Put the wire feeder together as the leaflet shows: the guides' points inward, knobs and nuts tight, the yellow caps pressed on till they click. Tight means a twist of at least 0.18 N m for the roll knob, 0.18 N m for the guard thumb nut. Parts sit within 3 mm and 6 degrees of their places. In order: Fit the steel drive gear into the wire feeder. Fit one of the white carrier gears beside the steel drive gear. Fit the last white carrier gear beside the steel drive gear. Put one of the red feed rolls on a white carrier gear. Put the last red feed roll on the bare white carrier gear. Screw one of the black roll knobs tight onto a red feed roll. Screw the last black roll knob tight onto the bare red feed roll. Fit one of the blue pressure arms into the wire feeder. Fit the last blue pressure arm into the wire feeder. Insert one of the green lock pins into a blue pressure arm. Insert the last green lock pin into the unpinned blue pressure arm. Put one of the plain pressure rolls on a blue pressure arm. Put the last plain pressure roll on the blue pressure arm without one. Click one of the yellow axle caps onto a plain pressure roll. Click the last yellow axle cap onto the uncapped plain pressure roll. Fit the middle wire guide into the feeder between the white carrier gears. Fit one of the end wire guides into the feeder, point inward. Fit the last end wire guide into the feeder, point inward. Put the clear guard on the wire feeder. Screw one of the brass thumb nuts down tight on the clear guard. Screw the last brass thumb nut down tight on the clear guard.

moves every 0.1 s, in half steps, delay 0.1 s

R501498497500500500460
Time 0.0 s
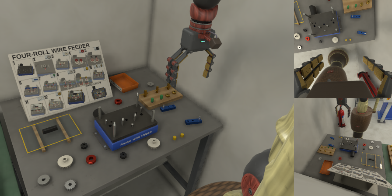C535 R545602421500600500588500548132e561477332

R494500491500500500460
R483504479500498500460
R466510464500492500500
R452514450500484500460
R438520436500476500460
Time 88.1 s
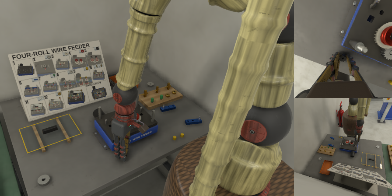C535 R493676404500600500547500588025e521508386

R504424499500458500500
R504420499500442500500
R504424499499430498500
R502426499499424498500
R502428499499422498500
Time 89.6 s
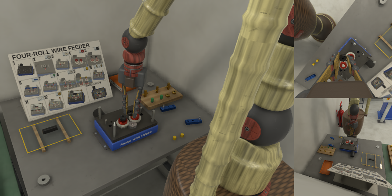C535 R498642427500600499401500513025e543488380

R517518571502432499500
R517522569502442499500
R513528549502464499500
R509532527503486501500
R506526509
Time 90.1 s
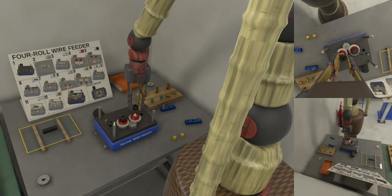C535 R501648443500600499406500465025e541494392

R504518500
hold
R502500499
hold
hold
R502500499
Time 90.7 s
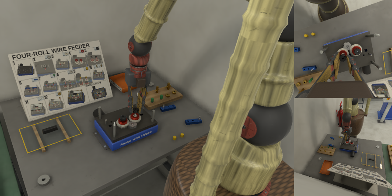C535 R502652443500600500407500465025e539496395

R502504499
R504506499
R504506499
R504506499
R502506499
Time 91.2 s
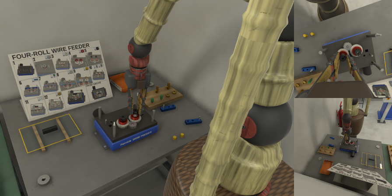C535 R502654443500600500406500465025e538497396

R502506499
R502506499500506500500
R502502499500546500500
R502500499500588500500
R502500499500606500500
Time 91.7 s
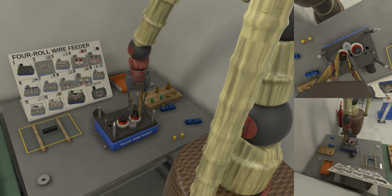C535 R502656443500600500401500487025e538498397

R502500499500610500500
R502500499500612500500
R502500499500612500500
R502500499500610500500
R502500499500610500500
